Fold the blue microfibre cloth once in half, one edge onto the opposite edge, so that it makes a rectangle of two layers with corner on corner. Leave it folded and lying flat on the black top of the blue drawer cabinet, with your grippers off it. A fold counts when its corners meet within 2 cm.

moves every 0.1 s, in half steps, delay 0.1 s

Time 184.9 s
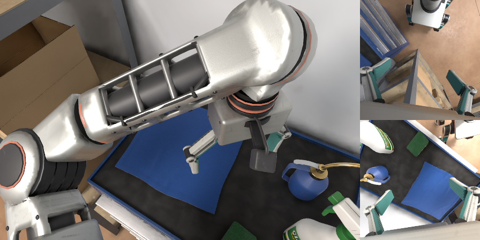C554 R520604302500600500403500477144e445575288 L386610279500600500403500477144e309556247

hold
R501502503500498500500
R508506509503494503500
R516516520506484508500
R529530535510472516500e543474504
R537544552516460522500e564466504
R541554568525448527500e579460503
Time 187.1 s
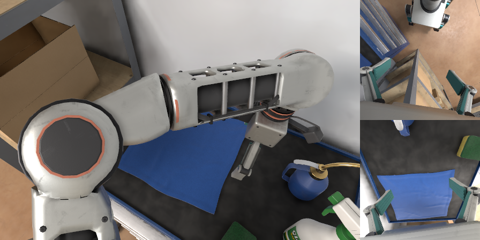C554 R533632322484598506464500407144e467556284 L386610279500600500403500477144e309556248

R501500498e489526513
Re484548524
Re482560530
Re486566531
Re488570530
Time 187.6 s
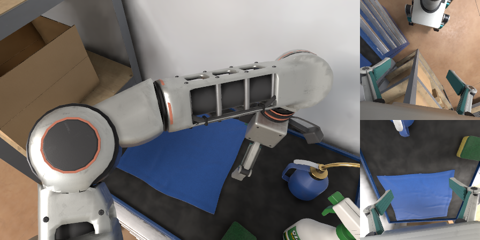C554 R533632322484599506464500407144e464565288 L386610279500600500403500477144e309556247

R494504494500500500460e484558522
R482508479500500500460e470544513
R467516460500500500460e453540508
R452522440500500500460e437546505
R444530429500500500460e429560504
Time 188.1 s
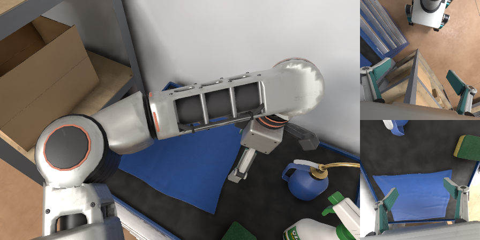C554 R528634316485599506464500407104e457576292 L386610279500600500403500477144e309556247

R440538425500502500460e430568502
R445544431498500499460e439566499
R454548441497500501460e452560499
R466548455497500501468e465552499
R480546472e479536499
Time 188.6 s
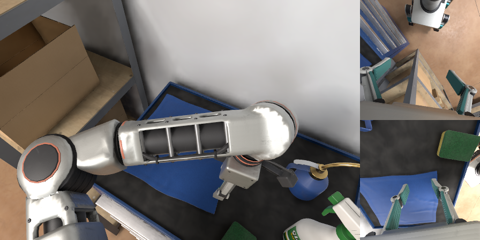C554 R518643303485599507464501407058e444589292 L386610279500600500403500477144e309556247

R490534486
hold
R497508495
hold
hold
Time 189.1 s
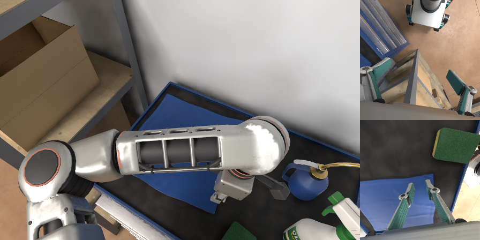C554 R517647301485599506464500407032e443592292 L386610279500600500403500477144e309556247

R500500500
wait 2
R493518489e494522500
R485536480e484542499
R483552475e482552498
R486556479
R490548486
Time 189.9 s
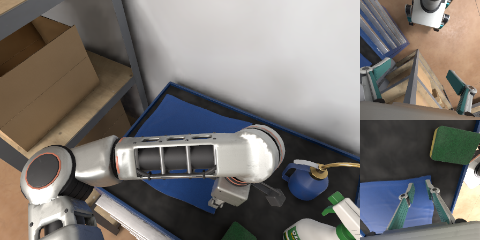C554 R515653298485599506464500407032e440599291 L386610279500600500403500477144e309556248

R494536492
R497522497
hold
hold
hold
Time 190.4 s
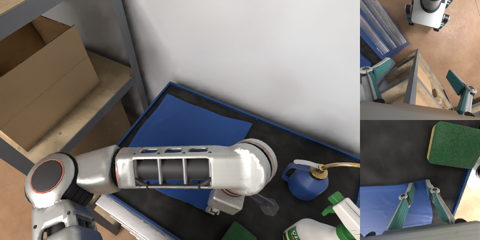C554 R514658297485599507464501407032e440602291 L386610279500600500403500477144e309556247

R501510498497500501490
R501508498497500501490
R501506498499502502490
R500504500500502500490
R500504500500500500490
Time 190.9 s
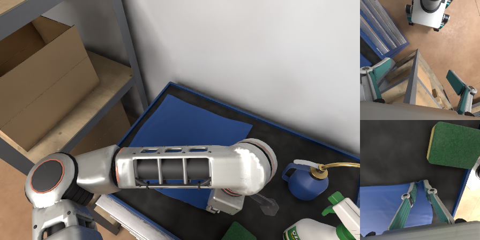C554 R514658297485599506463500407012e440602291 L386610279500600500403500477144e309556248

R500504500500500500494
R500504500500500500494
hold
R500504500
hold
R500504500499500502490
hold
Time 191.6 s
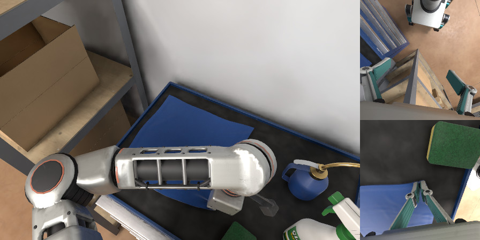C554 R514658297485599506463501407004e439603291 L386610279500600500403500477144e309556247

hold
R500506500
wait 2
R500500500
Re502520501
Re504534501
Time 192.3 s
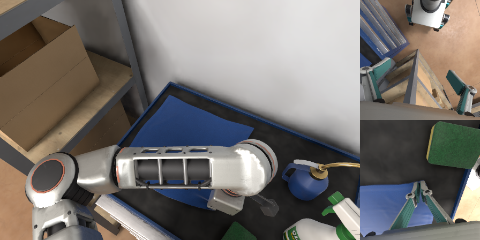C554 R514658297485599506463500407004e440603291 L386610279500600500403500477144e309556247

R500496500
R497478497499502502500
R494454494499504504500e504460501
R490426491500504506500e508436501
R491408497499504508500e508432501
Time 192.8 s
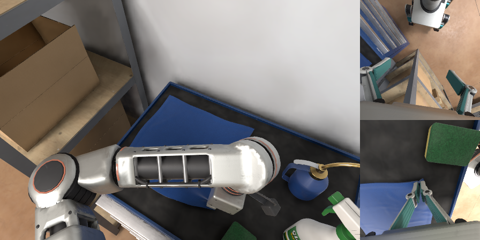C554 R513652296484598506462500408004e440601291 L386610279500600500403500477144e309556247

R495398509499504508500e517424499
R503402528497504508500
R515416549497506508500
R524434567e540434501
R529456577501504504500e544446502
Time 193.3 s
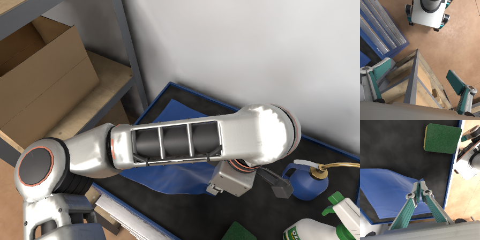C554 R514633302479598506459496409004e446586291 L386610279500600500403500477144e309556248

R532472576e544456502
R527486566e535468501
R522494549
R513498530
hold
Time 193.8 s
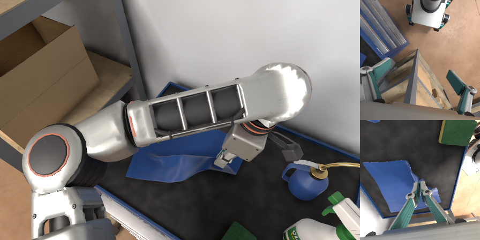C554 R519629315477597506458496409004e453579292 L386610279500600500403500477144e309556247

hold
hold
hold
R517496506501502498500
R534490511499504496500
R554488526500506494500
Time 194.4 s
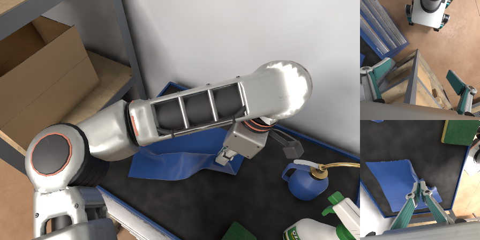C554 R520629316478597507458497409004e455580292 L386610279500600500403500477144e309556247

R566490541503506492500e557510513
R567500554503506492500e559512511
R561510562503506491500
R553524564503506491500
R544532559503506491500
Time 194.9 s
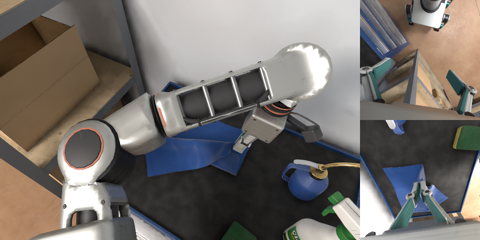C554 R533629325483598507454499411004e467583295 L386610279500600500403500477144e309556247

R535536547505506491500
R527532534504506493500
R516522520
hold
R501504504501502498500
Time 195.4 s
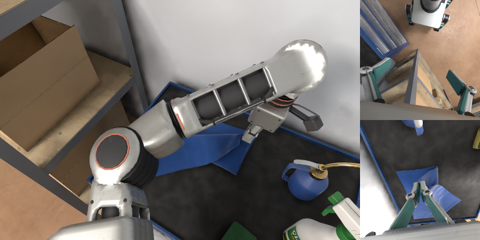C554 R539635333488599510451503413004e471592297 L386610279500600500403500477144e309556247

hold
hold
R500500500
hold
R505508504501502498500
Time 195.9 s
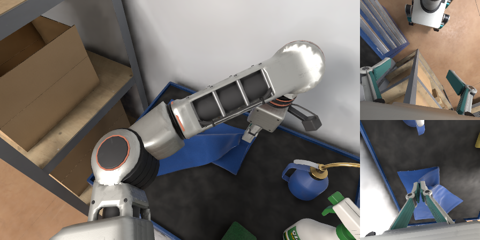C554 R539635334489599510451503413004e471593297 L386610279500600500403500477144e309556247

R510520514499502496500
R520540523498504493500
R527558532496506492500
R529570533497506491500
R524574529499506491500
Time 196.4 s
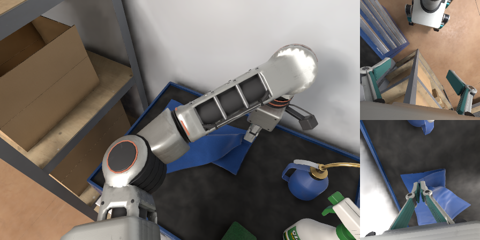C554 R543643338493599507449503414004e475603297 L386610279500600500403500477144e309556247

R518568523499506491500
R511558516
R507540511499504496500
R504524506
hold
